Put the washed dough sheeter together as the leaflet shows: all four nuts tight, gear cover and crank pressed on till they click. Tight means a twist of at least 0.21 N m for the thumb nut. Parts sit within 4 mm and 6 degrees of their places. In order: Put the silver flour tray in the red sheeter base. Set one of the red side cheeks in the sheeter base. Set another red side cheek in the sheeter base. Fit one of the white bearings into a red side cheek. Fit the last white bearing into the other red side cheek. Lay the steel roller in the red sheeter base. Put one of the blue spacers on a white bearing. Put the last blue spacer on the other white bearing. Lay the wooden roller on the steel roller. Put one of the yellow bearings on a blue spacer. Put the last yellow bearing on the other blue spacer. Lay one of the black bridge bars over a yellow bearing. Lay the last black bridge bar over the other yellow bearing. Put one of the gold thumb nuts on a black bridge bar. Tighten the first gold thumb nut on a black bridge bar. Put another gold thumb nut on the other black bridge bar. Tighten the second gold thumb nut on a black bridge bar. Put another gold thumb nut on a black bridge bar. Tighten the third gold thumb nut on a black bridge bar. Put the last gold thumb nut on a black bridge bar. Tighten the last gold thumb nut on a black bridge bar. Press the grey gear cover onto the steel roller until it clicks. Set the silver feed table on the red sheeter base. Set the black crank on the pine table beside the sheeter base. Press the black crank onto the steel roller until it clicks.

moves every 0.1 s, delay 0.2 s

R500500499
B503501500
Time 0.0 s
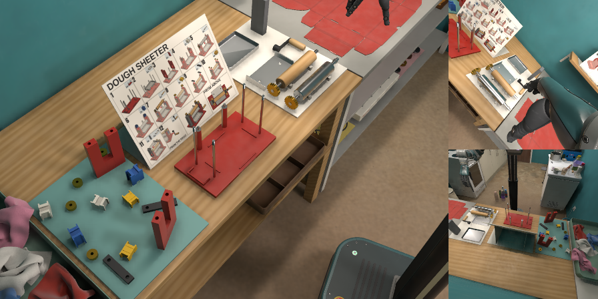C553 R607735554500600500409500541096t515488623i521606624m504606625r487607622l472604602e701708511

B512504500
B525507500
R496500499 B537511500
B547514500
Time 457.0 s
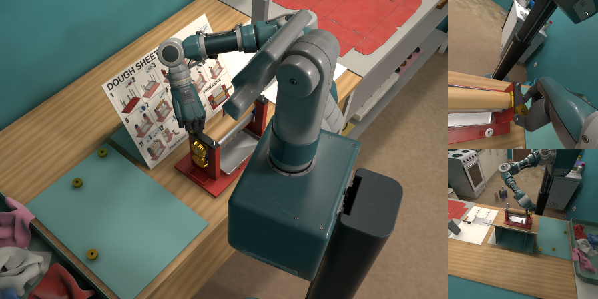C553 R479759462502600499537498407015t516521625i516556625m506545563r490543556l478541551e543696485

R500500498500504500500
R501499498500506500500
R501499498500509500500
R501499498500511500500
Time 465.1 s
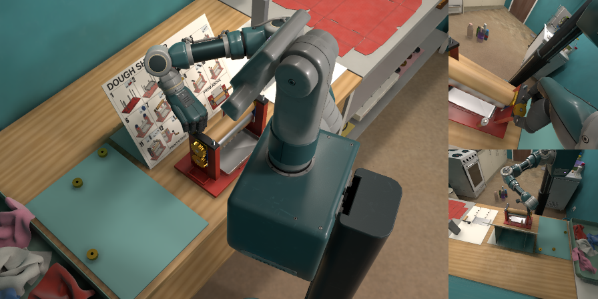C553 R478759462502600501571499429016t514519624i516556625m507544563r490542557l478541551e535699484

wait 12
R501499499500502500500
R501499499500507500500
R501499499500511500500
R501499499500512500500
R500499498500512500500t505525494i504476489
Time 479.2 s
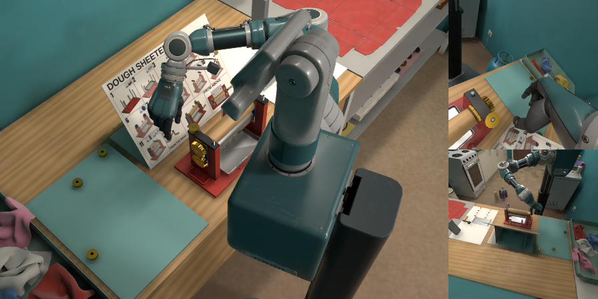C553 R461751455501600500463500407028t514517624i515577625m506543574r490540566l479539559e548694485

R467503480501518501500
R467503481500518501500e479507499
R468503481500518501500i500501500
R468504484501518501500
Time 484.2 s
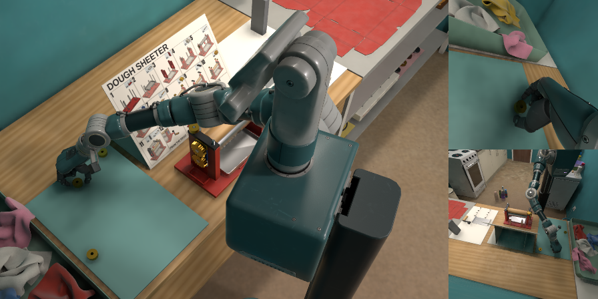C553 R389800445500600499401500483024t515520624i515574625m506543574r490540566l479539559e490725452

Rt499495501i499499501r500500502
Rt500500501i500499500r500500501l500500501
Rt501509498i501492498m500500498r500500497l500500498
Rt501516497i502487497m500500497
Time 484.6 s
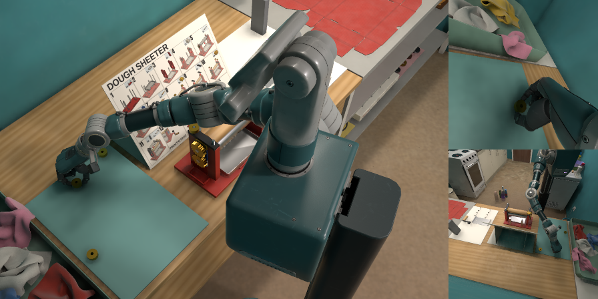C553 R389800445500600499401500484017t515524624i516569625m506543573r490540566l479539559e490725452

Ri501488497m500500497r500500497l501500497
Rm500500497r500500497
Rt501512497i501487497m500500497r500500497l501500498
Rm500500497r500500497l500500498
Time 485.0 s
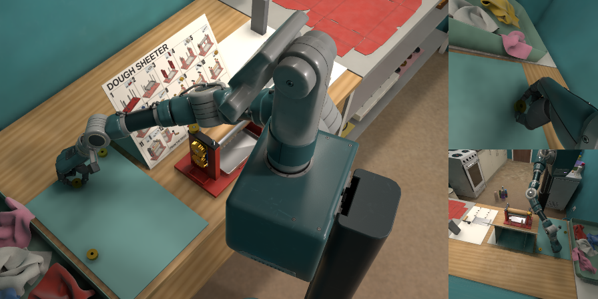C553 R389800445500600499401500484012t515528624i516566625m506543571r490540563l479539557e490725452

Rm500500497r500500497l500500498
hold
Rm500500497r500501498l500501498
hold
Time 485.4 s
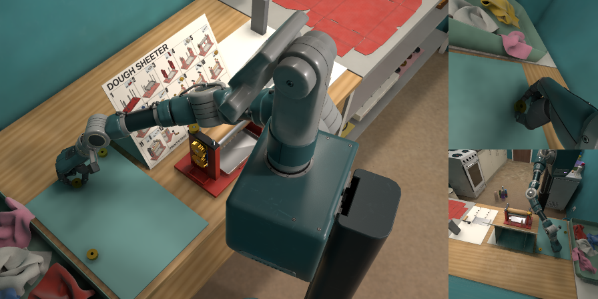C553 R389800445500600499401500484012t515527624i515565625m506543566r491540559l479540554e490725452

hold
R503492498m500501498r499501499l500501499
R505484497
R506473497
R509468497500499500500t500512497m500501500r500501499l500501499
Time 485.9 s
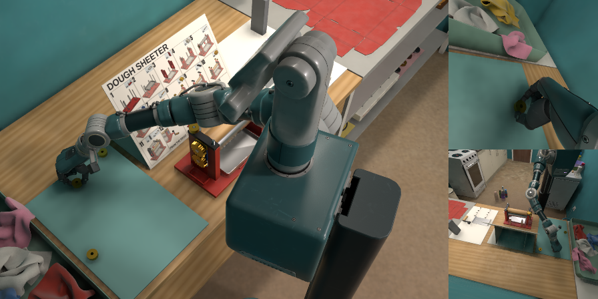C553 R389800445501600499401500484012t515527624i515565625m506544564r490541557l479541552e490724453

R517465496500496500500
R526467496500493500500
R532466497500490500500
R534466498500489499500e527483525
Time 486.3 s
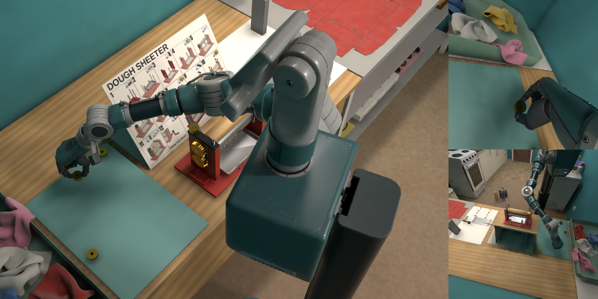C553 R393788444500600499402500482013t515527624i515565625m506545563r490542556l478542551e496721461

R535467496500489499500e527481524
R536468495500489499500
R538470496500488500500
R538471498499488500500
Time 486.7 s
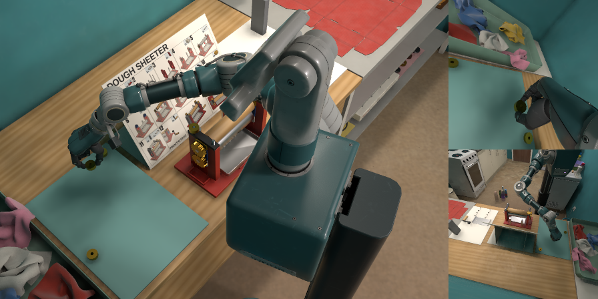C553 R406775444500600500405500469013t515527624i515565625m506545563r490542556l478542551e507715471

R538471498499489499500
R538469497500489499500
R538468497500489499500
R538468497500489499500
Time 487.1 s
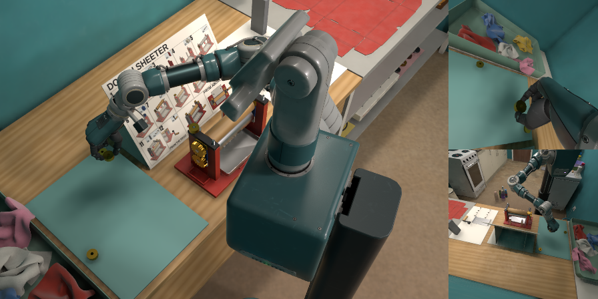C553 R421763444500600500411500455013t515527624i515565625m506545563r490542556l478542551e520709478

R537471500499489499500
R535474504499488500500
R535481512499489500500
R536487519500491500500
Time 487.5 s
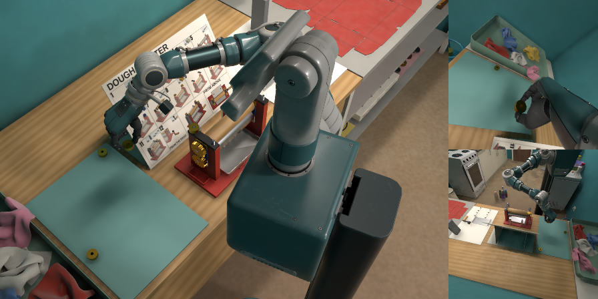C553 R436751444500600501419501442013t515527624i515565625m506545563r490542556l478542551e532701483

R538493525500492499500
R538496527500492499500
R538500527499492499500
R537501527500492500500
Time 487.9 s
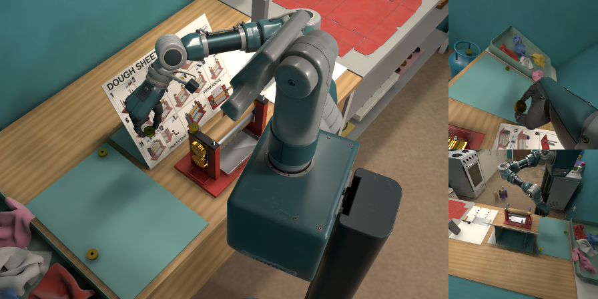C553 R450745451500600501427501432013t515527624i515565625m506545563r490542556l478542551e545694485

R537501528500492500500
R537500529500491499500
R537499529500491499500
R536498529500492499500
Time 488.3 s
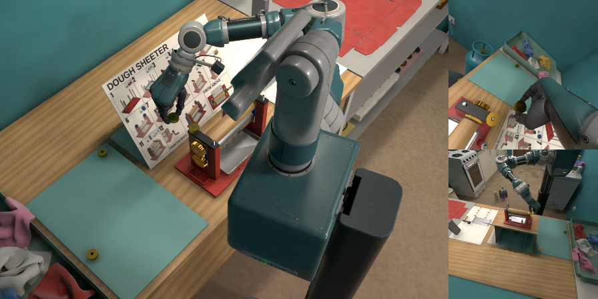C553 R465746463500600500435500424013t515527624i515565625m506545563r490542556l478542551e558686484

R536499530500492500500
R535501531500492500500
R535502531500492499500
R535501530500492499500
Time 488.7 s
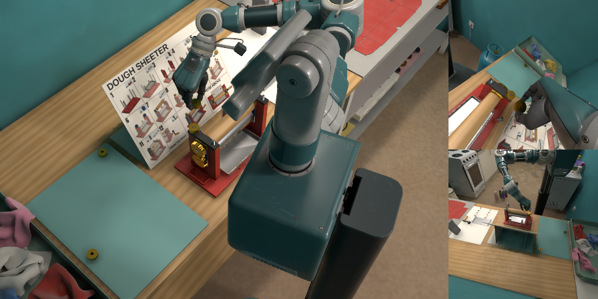C553 R478745474501600500443500418013t515527624i515565625m506545563r490542556l478542551e567679482

R536500528500492500500
R537500526500492500500
R538501526500492499500
R537502526500492499500
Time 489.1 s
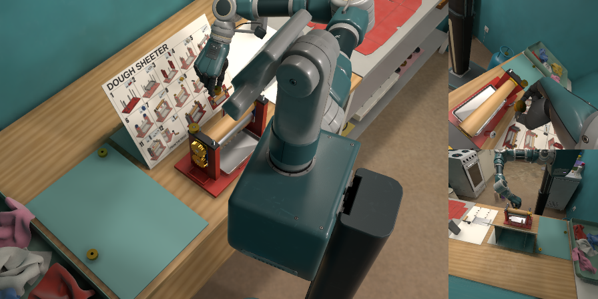C553 R493746489500600500454500411013t515527624i515565625m506545563r490542556l478542551e571674480

R532508524500494499500
R524513520501496500500
R515516514
R509513508
